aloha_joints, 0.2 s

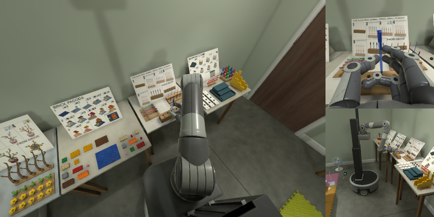R joints 24 74 -14 118 10 -134 148, 596 -177 913, 98 18 -4, 17 -98 -10, 4, tips 0 -11 175, 30 14 178, 0 16 179, -30 -25 119. Torso joints 853. Base. Head -20 52. Camera 11 131 1716, 58 -21 -79, -34 -94 0
[0.421, 1.300, -0.245, 2.062, 0.178, -2.333, 2.587, 0.03, 0.000, -0.011, 0.175, 0.030, 0.014, 0.178, 0.000, 0.016, 0.179, -0.030, -0.025, 0.119, 0.853, 0.000, 0.000, 0.000, -0.350, 0.903]

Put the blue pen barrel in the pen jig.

[0.427, 1.321, -0.237, 2.044, 0.179, -2.332, 2.579, 0.00, 0.000, -0.006, 0.172, 0.030, 0.013, 0.178, 0.000, 0.011, 0.177, -0.030, -0.025, 0.120, 0.853, 0.000, 0.000, 0.000, -0.350, 0.903]
